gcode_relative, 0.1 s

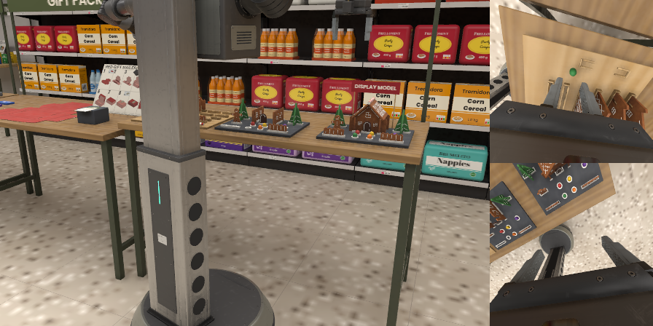R 422 -341 1248, 0 0 -100, 0 -100 0, 110. L 329 639 938, 0 -2 -100, 97 26 -1, 34. Base. Camera -990 -1055 1285, 73 61 -31, 65 -76 0

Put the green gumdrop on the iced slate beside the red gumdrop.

T2 G91 G1 X0.1 Y0.8 Z-5.9
